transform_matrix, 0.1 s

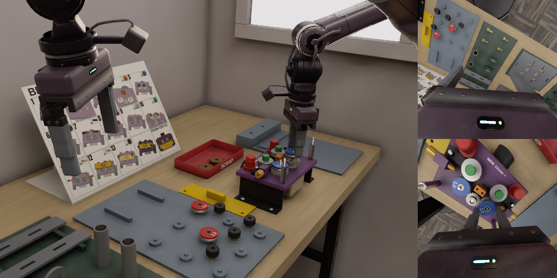R 468 -332 104, 0 0 -100, 69 -72 0, 38. L 523 285 304, -4 -14 -99, -36 93 -11, 110. Base. Camera 85 652 541, 51 -77 -38, -82 -57 3
right matrix: 0.725 0.689 0.000 0.468 0.689 -0.725 0.002 -0.332 0.001 -0.002 -1.000 0.104; gripper: 0.038
left matrix: -0.931 -0.362 -0.040 0.523 -0.354 0.925 -0.138 0.285 0.087 -0.114 -0.990 0.304; gripper: 0.110
base: 0.000 0.000 0.000

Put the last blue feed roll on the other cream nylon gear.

right matrix: 0.724 0.690 0.000 0.468 0.690 -0.724 0.002 -0.333 0.002 -0.002 -1.000 0.100; gripper: 0.036
left matrix: -0.931 -0.362 -0.041 0.523 -0.354 0.925 -0.139 0.285 0.088 -0.115 -0.989 0.304
